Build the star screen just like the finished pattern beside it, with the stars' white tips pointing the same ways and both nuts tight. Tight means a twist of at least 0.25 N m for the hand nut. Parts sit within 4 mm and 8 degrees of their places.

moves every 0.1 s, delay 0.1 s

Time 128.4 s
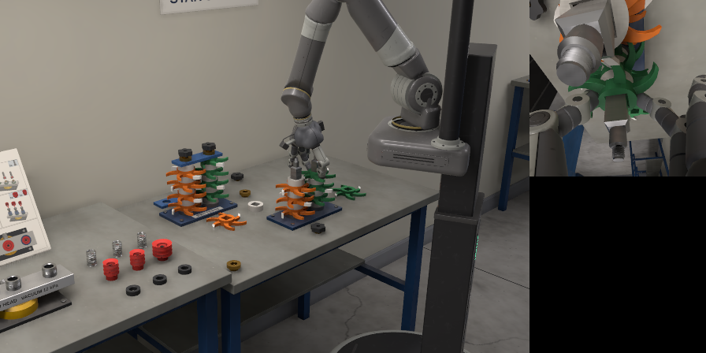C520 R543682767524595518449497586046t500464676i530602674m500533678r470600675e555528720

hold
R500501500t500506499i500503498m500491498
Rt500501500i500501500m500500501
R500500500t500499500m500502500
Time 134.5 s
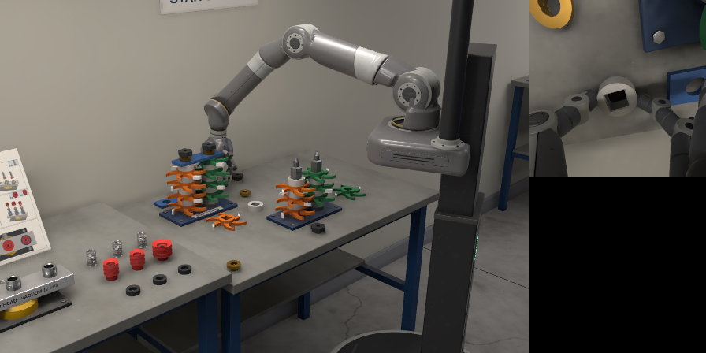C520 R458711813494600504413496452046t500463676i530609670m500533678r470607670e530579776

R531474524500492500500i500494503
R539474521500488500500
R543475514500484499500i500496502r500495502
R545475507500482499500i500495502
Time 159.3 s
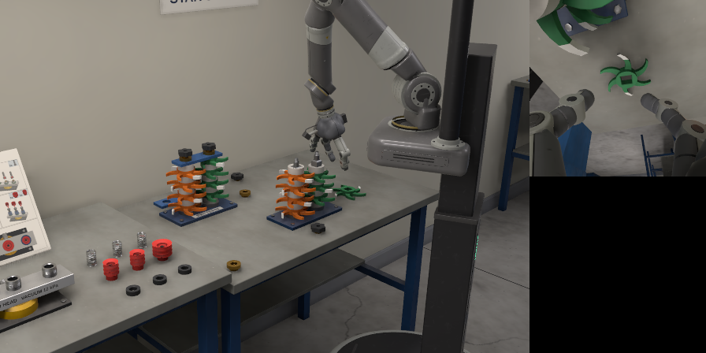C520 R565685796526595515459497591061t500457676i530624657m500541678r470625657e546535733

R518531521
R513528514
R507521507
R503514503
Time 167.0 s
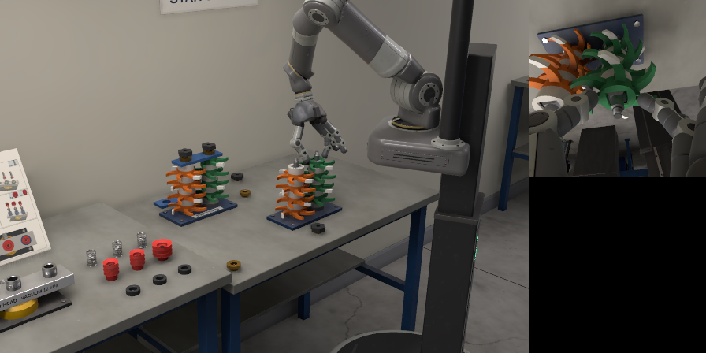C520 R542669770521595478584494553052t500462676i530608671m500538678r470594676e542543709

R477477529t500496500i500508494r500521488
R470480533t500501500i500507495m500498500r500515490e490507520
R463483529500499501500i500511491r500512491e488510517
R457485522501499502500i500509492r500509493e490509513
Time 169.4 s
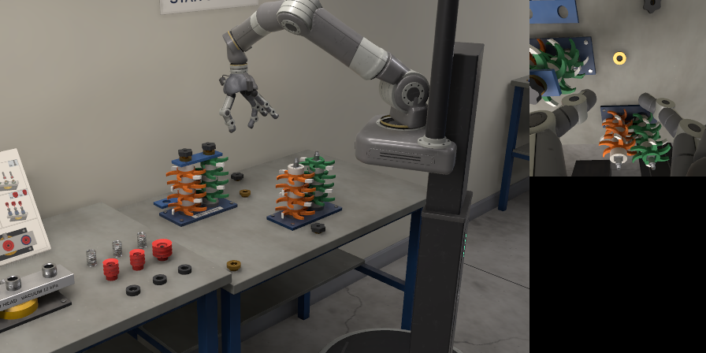C520 R482653800505600495578500563055t500460676i530625657m500538678r470625657e525551723

hold
hold
hold
hold
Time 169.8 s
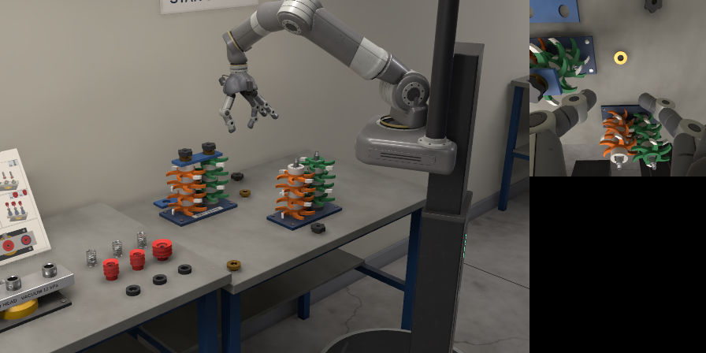C520 R481653799505600495577500563055t500460676i530625657m500538678r470625657e525551723

hold
hold
R500495500
R497490499
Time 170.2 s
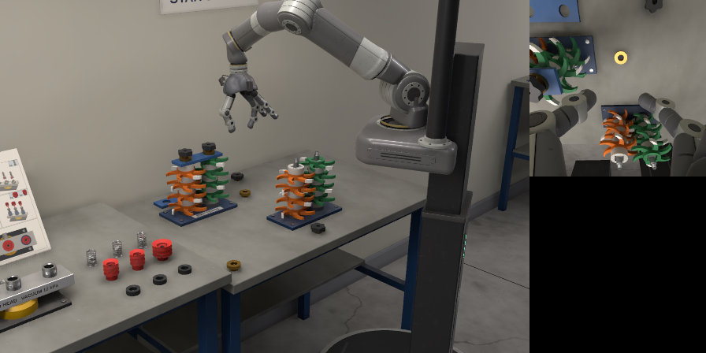C520 R481653799505600495577500563055t500460676i530625657m500538678r470625657e525551722

R486487497
R473489494
R461498492
R454508491
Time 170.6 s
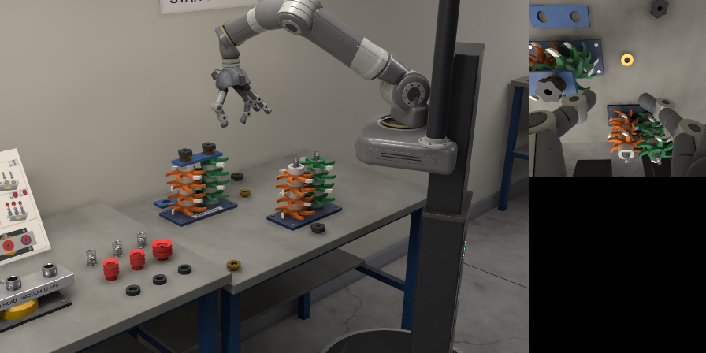C520 R473648797505600495577500564055t500460676i530625657m500538678r470625657e525551723

R454516491501499501500
R455521492
R457526491501499502500
R459530492501499502500
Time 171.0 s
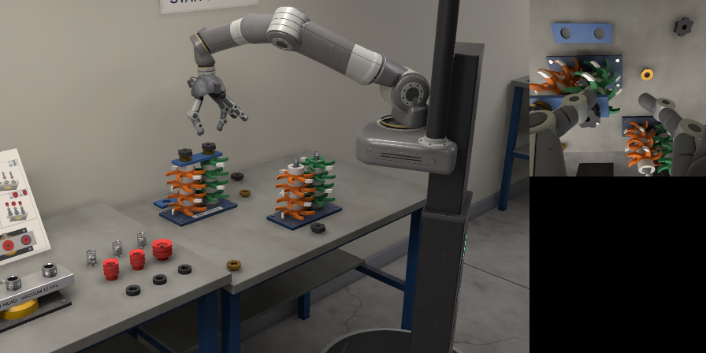C520 R453655793505600496577499564055t500460676i530625657m500538678r470625657e517563726

R463533493501499503500
R466535493502499503500
R469538494502499503500e489536506
R473539495501499503500e492535505
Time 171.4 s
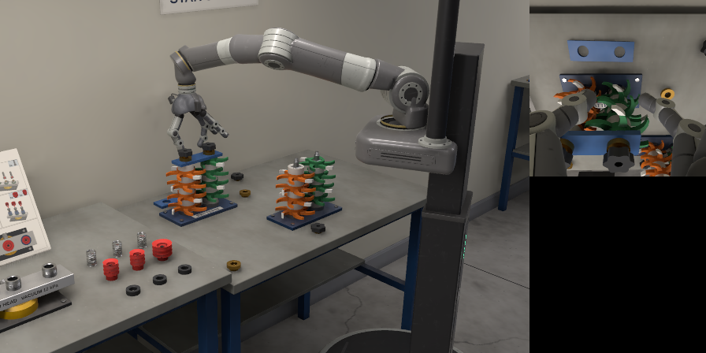C520 R437670790503600498575499566055t500460676i530625657m500538678r470625657e511578731

R479539496501499503500
R484536497502499503500
R489535498502499503500
R492534499
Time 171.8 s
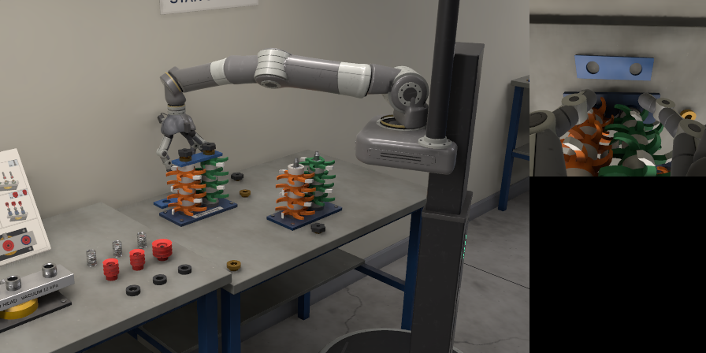C520 R428687788501600500574499567055t500460676i530625657m500538678r470625657e507592734

R494530500501499502500
R497524500501499502500
R499517500
R500510500
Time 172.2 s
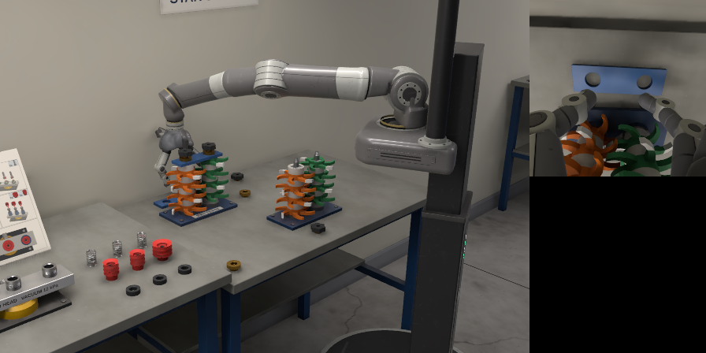C520 R426698788499600501573500568055t500460676i530625657m500538678r470625657e507600736

R500505501
hold
hold
hold
R501509500
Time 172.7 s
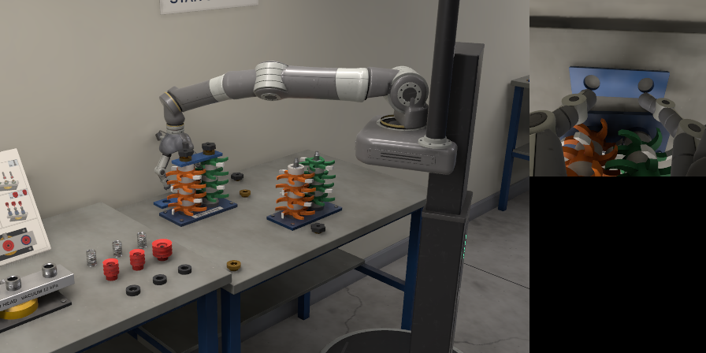C520 R426701788499600501573500568055t500460676i530625657m500538678r470625657e506602736

R501518501
R501522502
R500520502501500501500
R501516501
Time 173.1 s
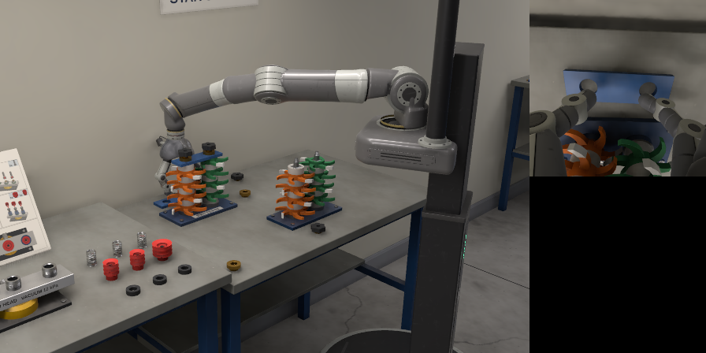C520 R426707788499600501573500568055t500460676i530625657m500538678r470625657e506606737

R500509499t500504500m500495500
R500505500t500505500
Rt500505500m500494500
Rt500505500m500494500
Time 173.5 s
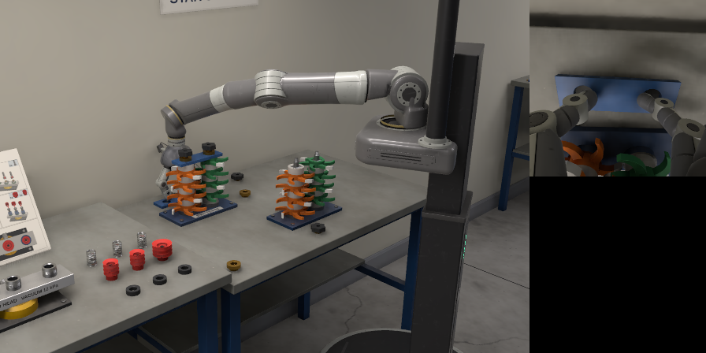C520 R426712788498600502573500568050t500462676i530625657m500536678r470625657e506609738

Rt500505500
Rt500505500m500494500
Rt500505500m500499500
Rt500505500
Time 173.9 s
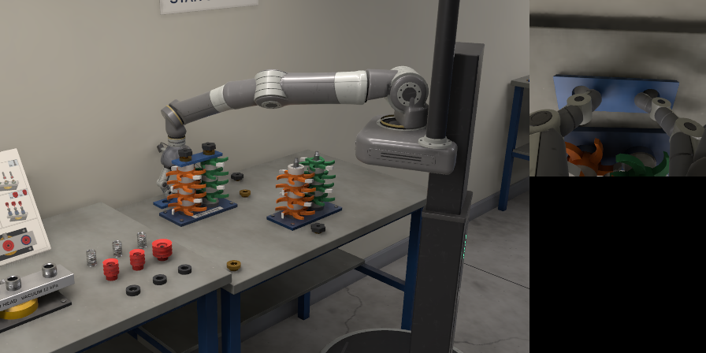C520 R426712788498600503573500568042t500467676i530625657m500532679r470625657e506608738

Rt500503499m500494498
Rt500509497i500496503m500484495r500496503
Rt500514495i500493506m500475492r500493506
Rt500516495i500493506m500473491r500493506
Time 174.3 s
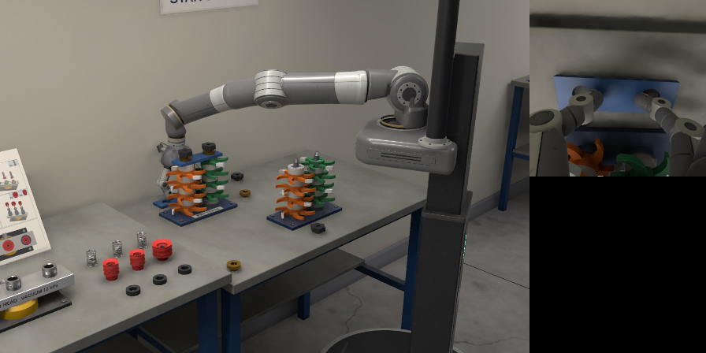C520 R426712788498600503573500568041t500468676i530624657m500533678r470624658e506608738

Ri500492506r500492506
R500500500i500492506r500492506
R500495500i500492506r500492506
R500488500i500492505r500492505
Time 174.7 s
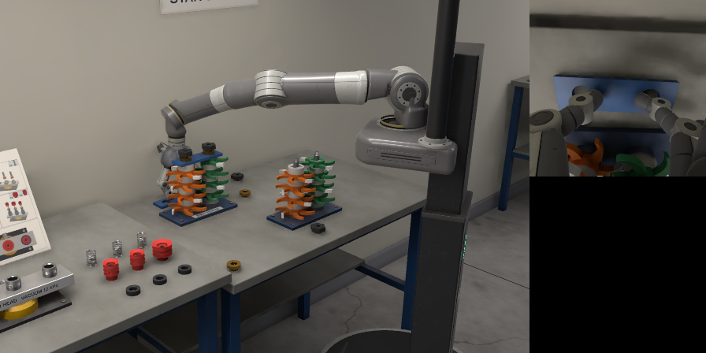C520 R426712788498600502573500568041t500468676i530615665m500532678r470614665e506608738

R501476500i500492505r500492505
R503467502i500492505r500493504
R507464506i500492505r500492504e500478492
R513468512
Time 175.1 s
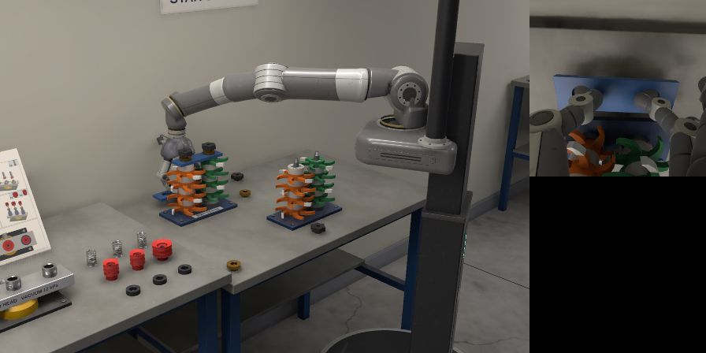C520 R427705788498600502573500568041t500468676i530606670m500532678r470606671e506602735

R520478518r500494503
R526487523r500494503
R529494526
R530497526
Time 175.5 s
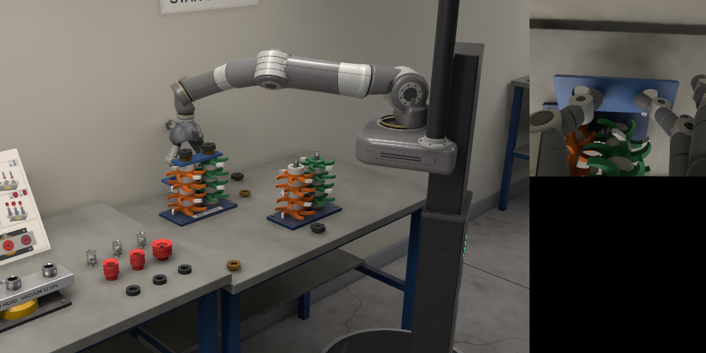C520 R435693796497600502573500568041t500468676i530600675m500532678r470598675e507592733

R530499526
R530500526
R530502524
R531504523
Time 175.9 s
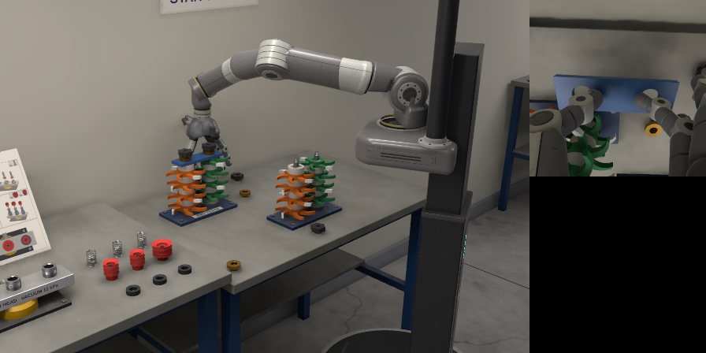C520 R448692807497600502573500568041t500468676i530600675m500532678r470595676e509586736

R533505520e502493505
R535506516e501494505
R536507513e502492504
R537508510e502492504
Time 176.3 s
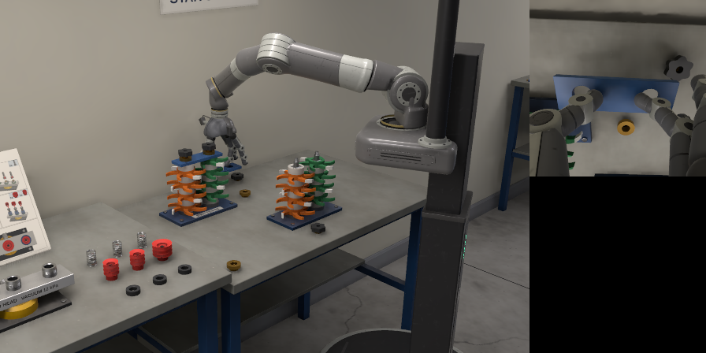C520 R462695816498600502573500568041t500468676i530600675m500532678r470595676e510582739

R537509508
R537509506
R533508504
R528507503
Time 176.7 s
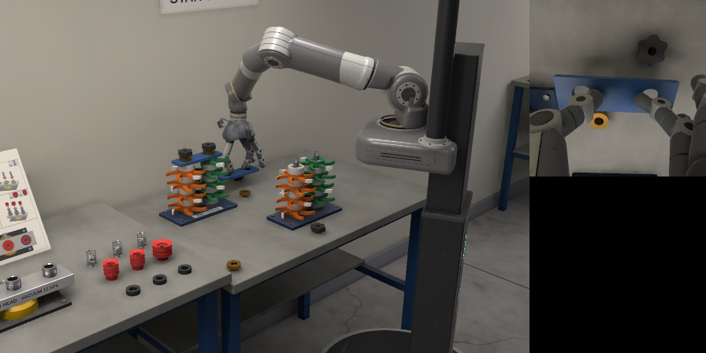C520 R479699820497600502573500568041t500468676i530600675m500532678r470595676e511578741

R520504502
R513503501
hold
R502500500
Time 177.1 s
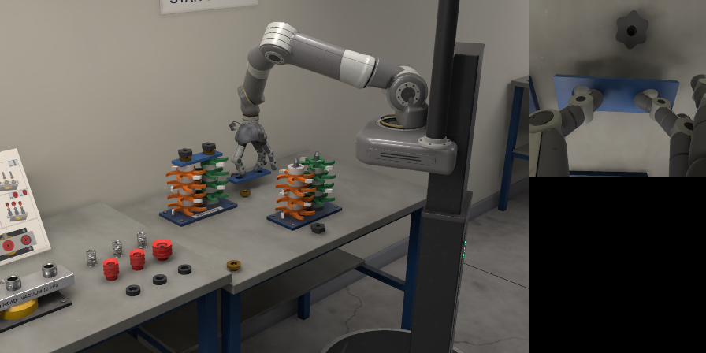C520 R488702821498600502573500568041t500468676i530600675m500532678r470595676e512575742

hold
hold
B499500500
B491500500
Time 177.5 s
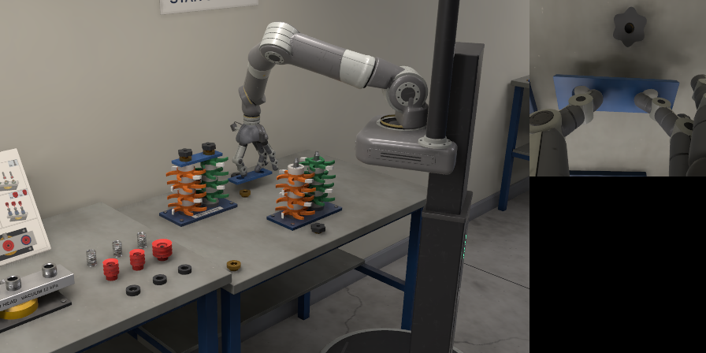C520 R488702821498600502573500568041t500468676i530600675m500532678r470595676e512575742

B476500500
B461500501
B453500502
B454500502
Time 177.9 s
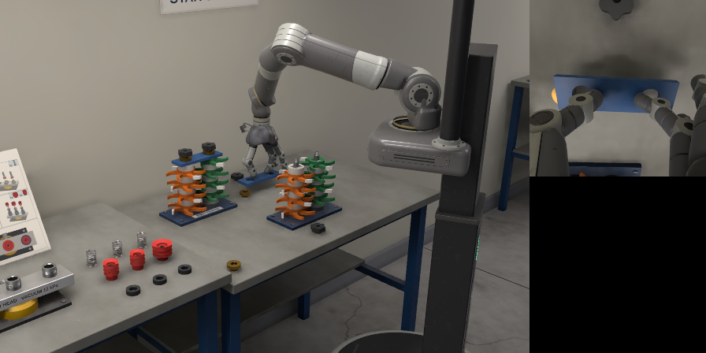C520 R500702817498600502574500568041t500468676i530600675m500532678r470595676e521576739

B463500501
B478500501
hold
hold
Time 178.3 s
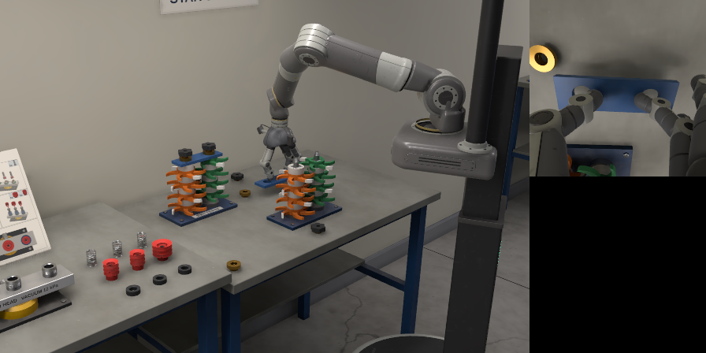C520 R513702812497600503573500568041t500468676i530600675m500532678r470595676e536575733

hold
hold
hold
hold
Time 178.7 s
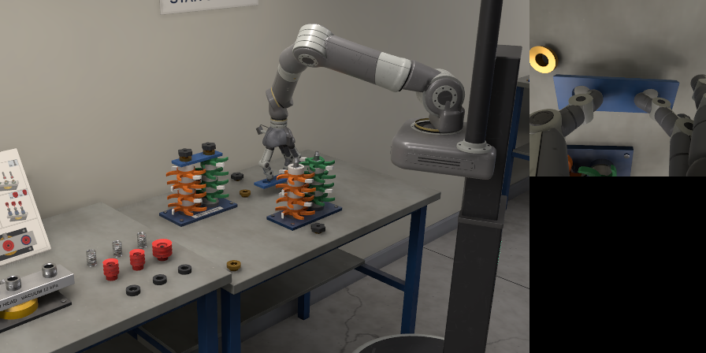C520 R512702812498600502573500568041t500468676i530600675m500532678r470595676e536575733

hold
hold
R500505500
R500511500500499500500
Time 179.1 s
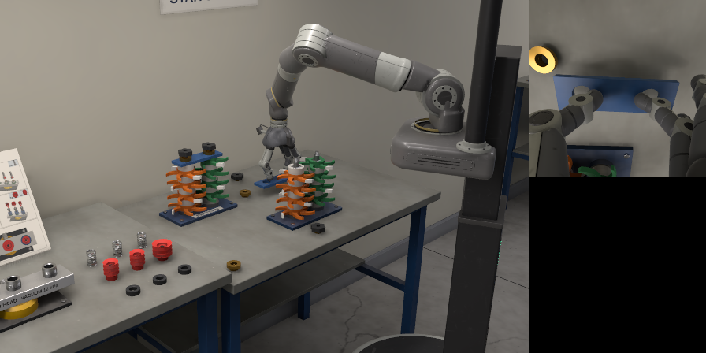C520 R512702812498600502573500568041t500468676i530600675m500532678r470595676e536575733

R500515500499498499500
R500514501
R500512500
R500510500
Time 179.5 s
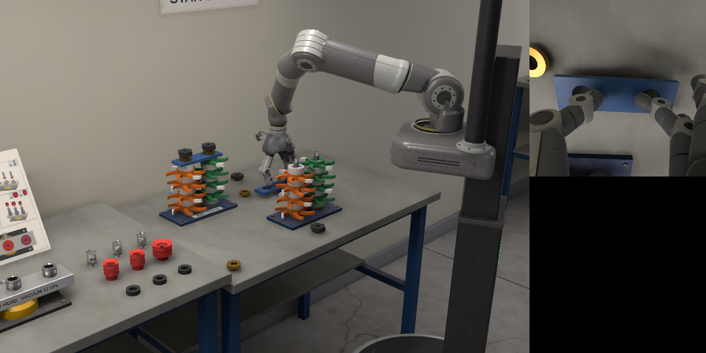C520 R512709812499600501572500569041t500468676i530600675m500532678r470595676e535580735

R500506500
R501503500
hold
hold
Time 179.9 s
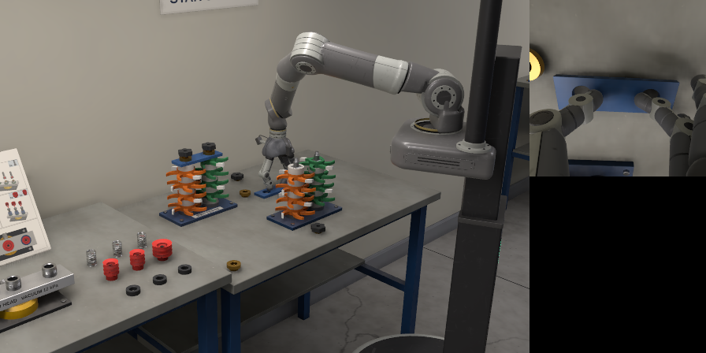C520 R512711812499600501572500569041t500468676i530600675m500532678r470595676e534582736

hold
R500500500t500514496i500502498m500476493r500503499
R500501500t500505498i500512493m500488496r500514492
R500500500t500495499i500520487m500501499r500522487
R500497500t500492500i500521485m500506500r500520488
